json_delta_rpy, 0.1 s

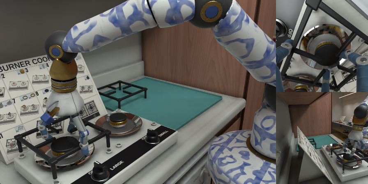R 490 389 112, 12 -1 -99, 99 0 12, 92, tips 0 -73 145, 31 31 146, -31 31 146. Base. Camera -45 715 472, 61 -71 -36, -76 -65 -2

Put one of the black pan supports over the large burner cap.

{"arm": {"grip": 0.54}}
